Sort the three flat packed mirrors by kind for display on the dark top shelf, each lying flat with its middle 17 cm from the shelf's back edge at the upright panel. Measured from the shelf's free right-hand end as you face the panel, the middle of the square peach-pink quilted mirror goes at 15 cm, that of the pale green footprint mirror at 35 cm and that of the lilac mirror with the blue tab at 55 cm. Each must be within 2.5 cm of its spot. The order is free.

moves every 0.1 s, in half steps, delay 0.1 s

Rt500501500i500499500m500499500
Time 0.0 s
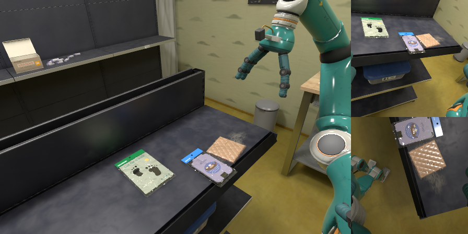C531 R556561395472595486451499587126t500425646i512574647m488574647e627552426 L536572292477536590593480532126t500575645i512426647m488426647e531615206

R496510502t500509500i500491500m500491500e493510510
R491524506500502500500t500512500i500488500m500488500e481524526
R484540508500512500500t500511500i500489500m500489500e487528528
R480552510500524500500t500508499i500490499m500490499e505518514
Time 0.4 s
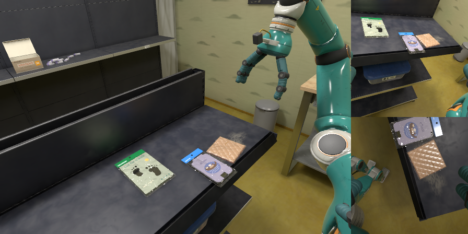C531 R555566396471595487454499589108t500436646i512562647m488562647e625556430 L536572292477536590593480532126t500575645i512426647m488426647e531615206

R480558510501532498500t500506500i500489500m500489500e514514505
R480554510503536500500t500506500i500489500m500489500e506512505
R480548510502536501500t500506500i500488500m500488500e506508502
R481546509502536501500t500507500i500496500m500496500e506502502
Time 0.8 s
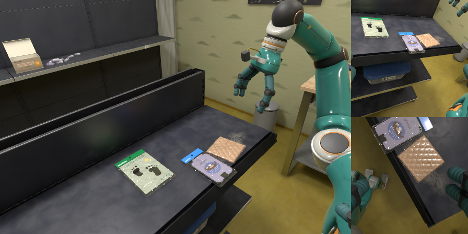C531 R550579399469595496481498598085t500445646i512547647m488547647e627558431 L536572292477536590593480532126t500575645i512426647m488426647e531615206

R485544507500536500500t500508500i500496500m500496500e498504503
R485540507500536500500t500508500i500497500m500497500e490506507
R485540507500536500500t500501500i500496500m500496500e483508510
R485540507502538501500t500511500i500487499m500487499e486502505
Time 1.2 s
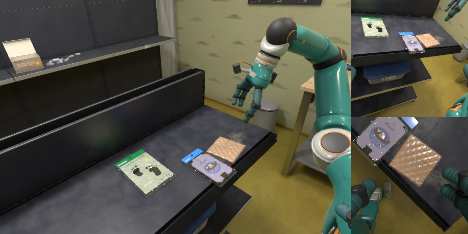C531 R547588400470595505508498600075t500452646i512544647m488544647e625559432 L536572292477536590593480532126t500575645i512426647m488426647e531615206

R485542507503536500500t500503500i500499500m500499500
R485542507501536498500t500506500i500497500m500497500
R484542505500536500500t500498499i500506500m500506500e487490498
R484546508502536501500i500504500m500504500e474502508
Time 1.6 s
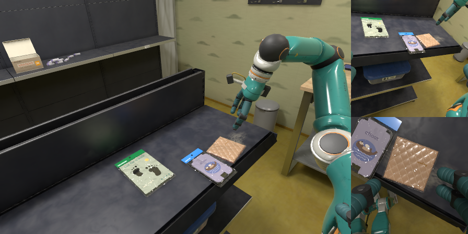C531 R543597402473595514535496594068t500457646i512542647m488542647e622558432 L536572292477536590593480532126t500575645i512426647m488426647e531615206

R481550509502536501500t500498500e467506511
R481554509500536500500e468500506
R481560509500532500500
R481564509502524501500
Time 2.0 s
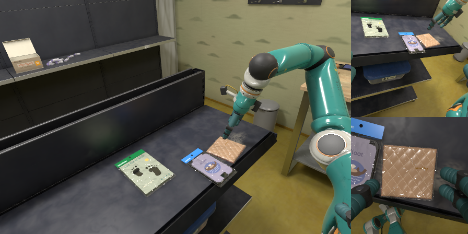C531 R540608404477595520555496583071t500455646i512544647m488544647e616558434 L536572292477536590593480532126t500575645i512426647m488426647e531615206

R485558507500514500500
R492542504500506500500
R496524502
hold
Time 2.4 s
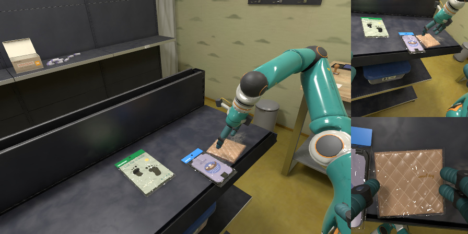C531 R538618405478595522561495579071t500455646i512544647m488544647e612559435 L536572292477536590593480532126t500575645i512426647m488426647e531615206

hold
hold
R502502501
R502506501
R502510501
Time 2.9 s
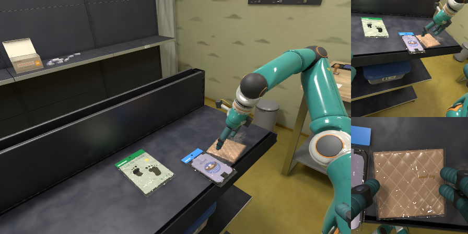C531 R538618405478595522560495580071t500455646i512544647m488544647e613559434 L536572292477536590593480532126t500575645i512426647m488426647e531615206

R502512501
R502510501
R502510501
R502510501
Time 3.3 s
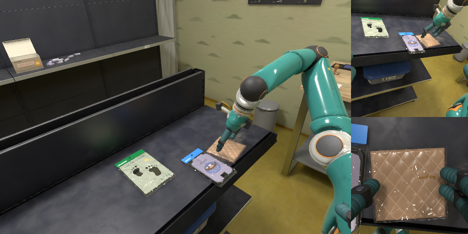C531 R539620405478595522560495580071t500455646i512544647m488544647e613558434 L536572292477536590593480532126t500575645i512426647m488426647e531615206

R502510501
R502510501
R500510500
R500510500
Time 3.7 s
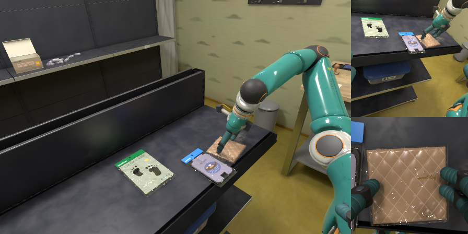C531 R539623406478595522560495580071t500455646i512544647m488544647e613558434 L536572292477536590593480532126t500575645i512426647m488426647e531615206

R500510500
R500500500
hold
hold
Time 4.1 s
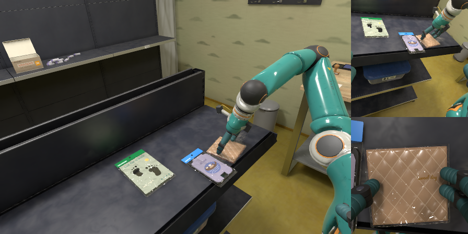C531 R539623405478595522560495580072t500455646i512544647m488544647e613558434 L536572292477536590593480532126t500575645i512426647m488426647e531615206

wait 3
R500502500
R500504503
R499504512
R496504522501502498500
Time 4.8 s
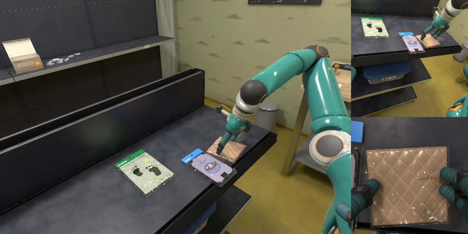C531 R539623406478595522561496579072t500455646i512544647m488544647e614558434 L536572292477536590593480532126t500575645i512426647m488426647e531615206

R493504537501506498500
R490504547500508500500
R488504563502510501500
R485504574503512500500t500501500
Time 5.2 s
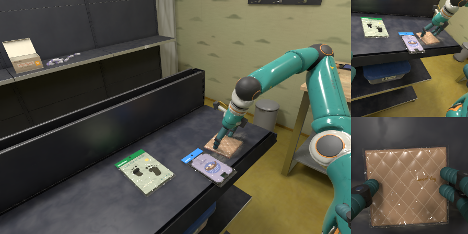C531 R537623416479595523565496576072t500454646i512544647m488544646e617557432 L536572292477536590593480532126t500575645i512426647m488426647e531615206

R483504580501514498500
R486504577500512500500
R487504568500510500500
R490504554503510500500
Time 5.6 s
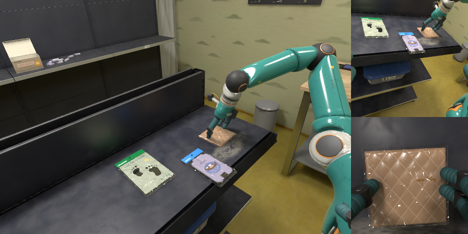C531 R534623431481595525571496570072t500455646i512544647m488544646e617556432 L536572292477536590593480532126t500575645i512426647m488426647e531615206

R491504538503508500500
R494504528
R498504516500502500500
R500504507
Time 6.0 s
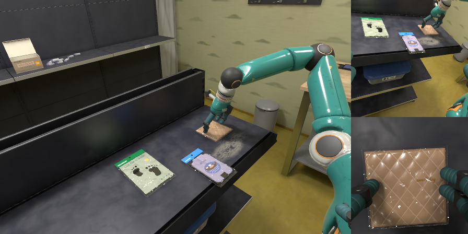C531 R533623437482595526574496568072t500455645i512544647m488544646e616556432 L536572292477536590593480532126t500575645i512426647m488426647e531615206

hold
hold
R500494500t500497500i500504500m500505501
R497482498t500487499i500513500m500515500
R486468489t500479500i500520500m500522500
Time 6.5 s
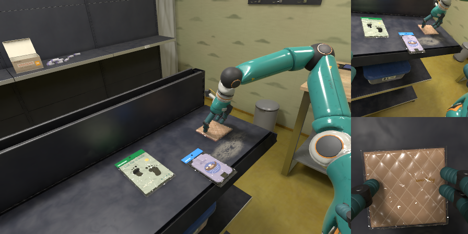C531 R533622437482595526574495567075t500453646i512546647m488546647e616556432 L536572292477536590593480532126t500575645i512426647m488426647e531615206

R472464474t500474500i500524500m500522500
R453470460t500484501i500515500m500513500
R439480448t500492500i500511499m500509499e406578547
R438488449t500496499
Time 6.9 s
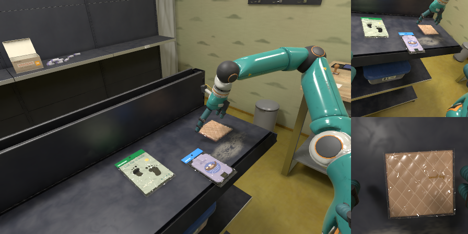C531 R525615431482595526574495567125t500427646i512570647m488570647e603565439 L536572292477536590593480532126t500575645i512426647m488426647e531615206

R443492456t500498500e379626535
R446496455500502503500t500498500e387596508
R437494444e387560484
R426496435e387532468
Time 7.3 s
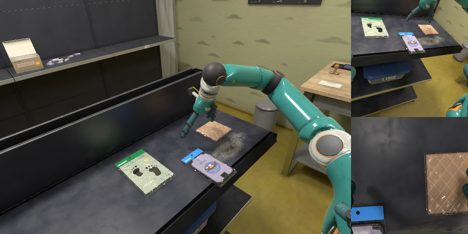C531 R512613420481595526574496567126t500424646i512574646m488574646e579586442 L536572292477536590593480532126t500575645i512426647m488426647e531615206

R419500428502498501500e395508457
R416500425503498502500e408486449
R416508425e416482445
R415504427502500504500e427476444
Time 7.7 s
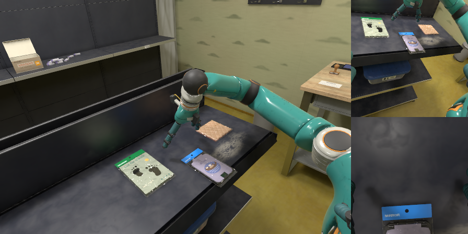C531 R495613405481594528573495568126t500424646i512574646m488574646e558585431 L536572292477536590593480532126t500575645i512426647m488426647e531615206

R416512428e432472437
R418514429e440472436
R426518435500498503500e448476436
R436530445
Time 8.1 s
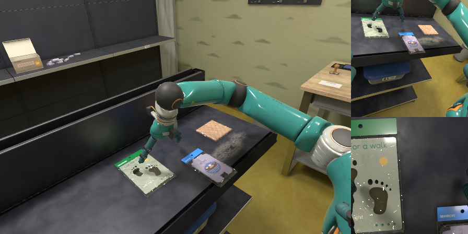C531 R477616390480594529574495567126t500424646i512574646m488574646e543580416 L536572292477536590593480532126t500575645i512426647m488426647e532615206

R453526460
R472532477
R487518490
R497508498
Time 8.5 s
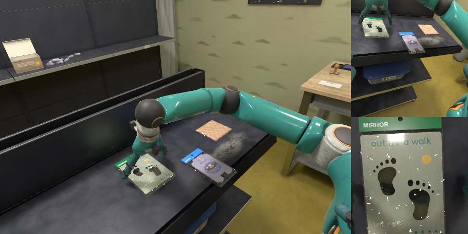C531 R468622382479594529573495568126t500424646i512574646m488574646e538582410 L536572292477536590593480532126t500575645i512426647m488426647e532615206

hold
hold
R500500500t500501500i500499501m500499501
R501502496499500502500t500505502i500495502m500496502
R502502494t500502500i500499500m500499500
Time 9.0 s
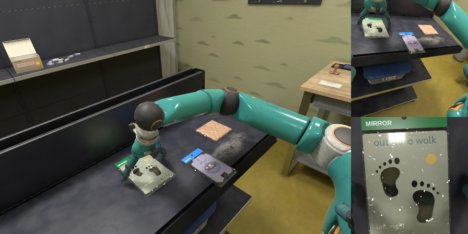C531 R468622382479593528573496568126t500425646i512574647m488573647e538582410 L536572292477536590593480532126t500575645i512426647m488426647e532615206

R501506496t500506501i500495501m500496501
R500510500t500511503i500492502m500492502
R500512500t500516504i500488503m500488503
R500510500t500495498i500503499m500503499
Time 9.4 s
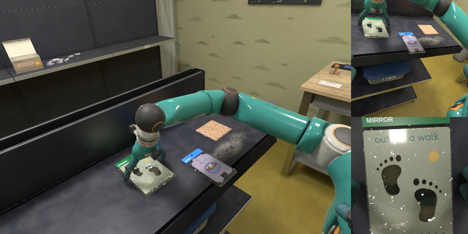C531 R468624381478593528573497568111t500437649i512565649m488565649e538583411 L536572292477536590593480532126t500575645i512426647m488426647e532615206

R500510500t500489496
R500500500t500487495m500508497
Rt500495498m500504498
Rt500500499m500501499
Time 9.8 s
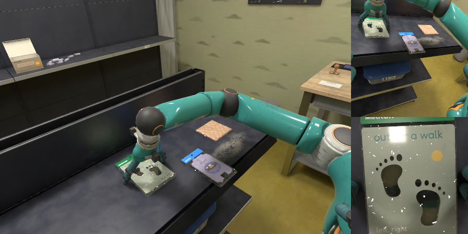C531 R468624381478593528573497568126t500426645i512571647m488572647e538583411 L536572292477536590593480532126t500575645i512426647m488426647e532615206

Rt500501500
hold
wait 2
R500502500500498500500
R500506500
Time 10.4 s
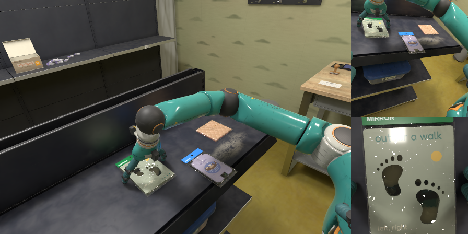C531 R468624381478594528573496569126t500426645i512571647m488572646e538583411 L536572292477536590593480532126t500575645i512426647m488426647e532615206

R500508500
R500508500
R500508500
R500508500
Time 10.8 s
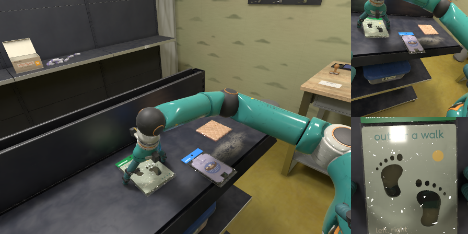C531 R468626381478593528573497569126t500426645i512571647m488572646e538584411 L536572292477536590593480532126t500575645i512426647m488426647e532615206

R500500500
Rt500501501
hold
hold
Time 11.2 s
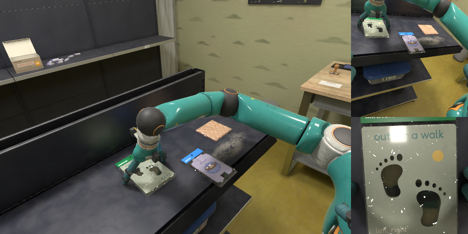C531 R468625381478594528573497569126t500427646i512571647m488572646e538584411 L536572292477536590593480532126t500575645i512426647m488426647e532615206

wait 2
Rt500509500i500493499m500491500
R502500501t500512500i500489499m500487500
Rt500512500i500489499m500488500
Rt500509500i500496500m500495500
Rt500498501
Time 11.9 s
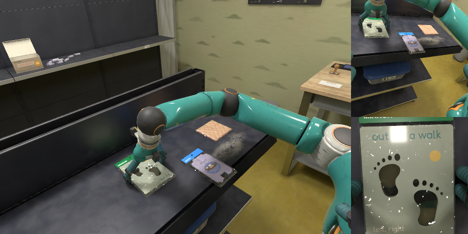C531 R468625381478594528573497569108t500435645i512560646m488562646e538584411 L536572292477536590593480532126t500575645i512426647m488426647e532615206

Rt500501502i500498501m500495501
Rt500502502i500496501m500494502
Rt500506501i500494500m500493501
Rm500493501
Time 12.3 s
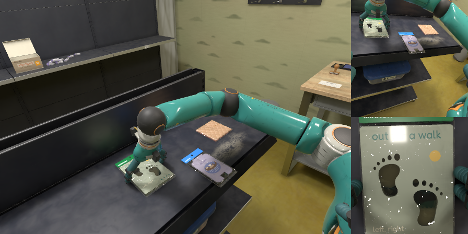C531 R468625381478594528573497569108t500434646i512558647m488562646e538584411 L536572292477536590593480532126t500575645i512426647m488426647e532615206

R499502502t500506501i500497500m500492501
R497502510t500507501m500491501
R498502523i500499500
R498502536i500498500
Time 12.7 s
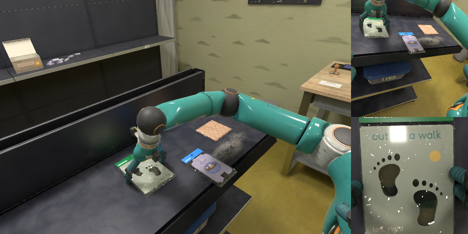C531 R468625383478594528573497569105t500435646i512555647m488561646e539584412 L536572292477536590593480532126t500575645i512426647m488426647e532615206

R498502546
R504502555
R512502558
R520502554
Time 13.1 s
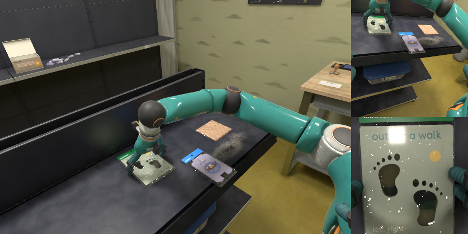C531 R469625393478594528573497569105t500435646i512554647m488561646e544584418 L536572292477536590593480532126t500575645i512426647m488426647e532615206

R529502549
R532502541500502500500
R531502535
R525502526
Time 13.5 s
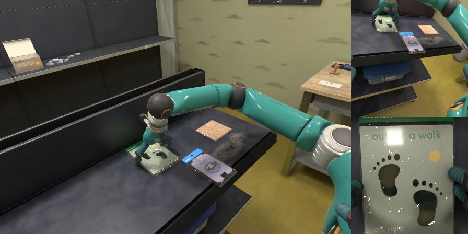C531 R475625402478594528573497568105t500435646i512554647m488561646e551583425 L536572292477536591593480532126t500575645i512426647m488426647e532615206

R519502519
R510502510
hold
hold
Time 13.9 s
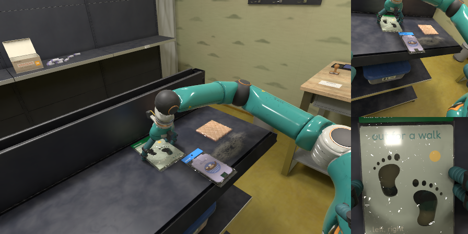C531 R478625406478594528573497568105t500435646i512554647m488560646e554583427 L536572292477536590593480532126t500575645i512426647m488426647e532615206

hold
Rt500503500m500496500
R500500500t500501500i500501500m500500501
Rt500499500i500502500m500502500
Rt500497500i500503500m500503500
Rt500496500i500505500m500503500
R498498499t500493500i500514500m500507500
R500490500t500494500i500515500m500508500
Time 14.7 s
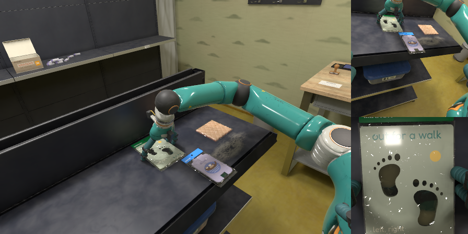C531 R478625406479594528573496568116t500430645i512560647m488566646e553583427 L536572292477536590593480532126t500575645i512426647m488426647e532615206

R504480498t500497500i500512499
R517472490
R533470482i500501500
R559474471t500501500
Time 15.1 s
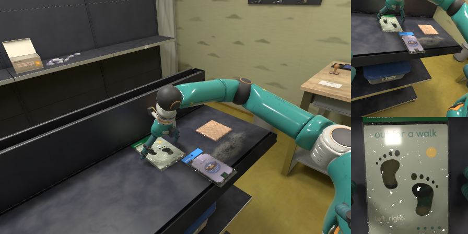C531 R482620404478594528573497568126t500427645i512572646m488572646e555581428 L536572292477536590593480532126t500575645i512426647m488426647e532615206

R579480461
R590486455
R594494453501500498500
R596500451501498498500e528486513
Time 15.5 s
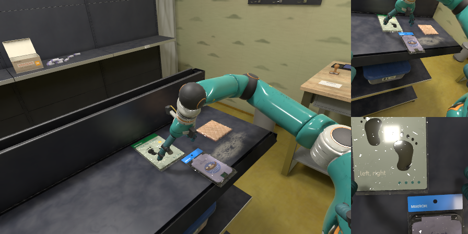C531 R500617395478593528573496568126t500427645i512571647m488572646e562579432 L536572292477536591593480532126t500575645i512426647m488426647e532615206

R593506452e523486509
R584512457501500498500e515490506
R569516464e508494503
R545520476e503496500
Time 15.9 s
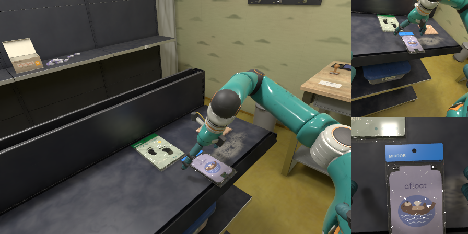C531 R518619386478593529573496569126t500427645i512571647m488572646e565576434 L536572292477536591593480532126t500575645i512426647m488426647e532615206

R526518485e500500500
R512512494
hold
hold
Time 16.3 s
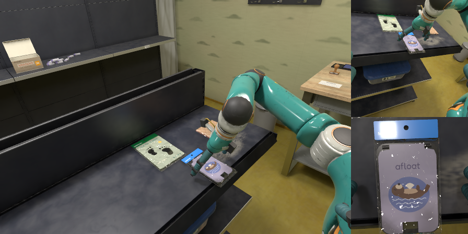C531 R521621384478593529573495568126t500427645i512571647m488572646e566576434 L536572292477536590593480532126t500575645i512426647m488426647e532615206

hold
R501504498t500509500i500492500m500490500
R504506498t500512500i500488500m500487500
R504508498500502500500t500511500i500489500m500487500
R501508498t500508500i500489500m500488500
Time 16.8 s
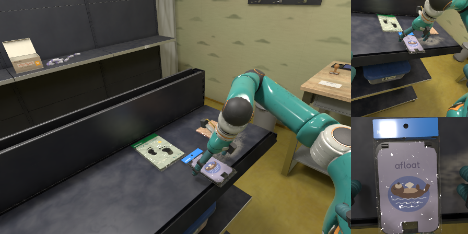C531 R522622383479593529573495568107t500437646i512562647m488561646e566577434 L536572292477536590593480532126t500575645i512426647m488426647e532615206

R498508499t500506500i500489500m500487500
R500506500t500505500i500489500m500487500
R500506500t500506500i500490500m500495500
R499506502t500507500i500496500m500496501
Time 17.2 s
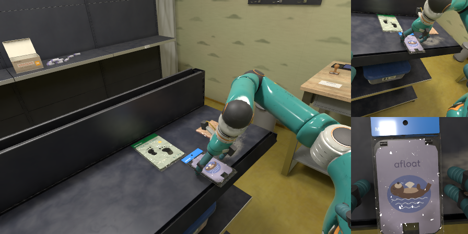C531 R522624383479593529573495568084t500445646i512548647m488546646e565577434 L536572292477536590593480532126t500575645i512426647m488426647e532615206

R500506500t500508500i500496500m500499501
R500506500t500498500i500499500m500498500
R500506500t500500501i500497500m500494500
R502506501i500497500
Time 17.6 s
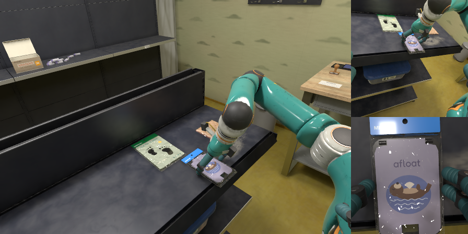C531 R522625383479593529573495568082t500447646i512545647m488547647e565577434 L536572292477536590593480532126t500575645i512426647m488426647e532615206

R500504500t500506500i500494500m500492500
Rt500508500m500492500
Ri500496500m500491500
Rt500507500
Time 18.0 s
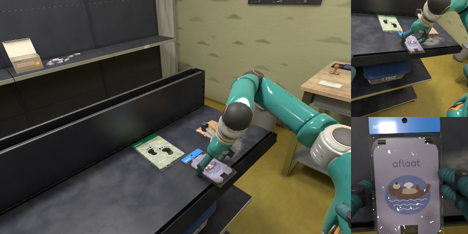C531 R522625383479593529573495568078t500448646i512540647m488546647e565578434 L536572292477536590593480532126t500575645i512426647m488426647e532615206

Rm500490500
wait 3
R493504492
R486504482
R477504471
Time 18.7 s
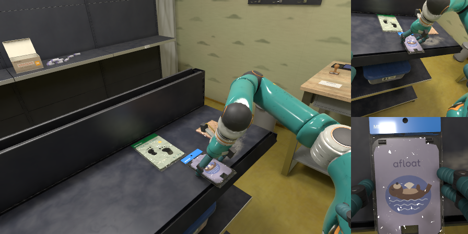C531 R521625382479593530573495568078t500448646i512540647m488547647e563578432 L537572292477536590593480532126t500575645i512426647m488426647e532615206

R467504461e457498471
R456502448e448486456
R448502436e443476446
R441502432e441480439
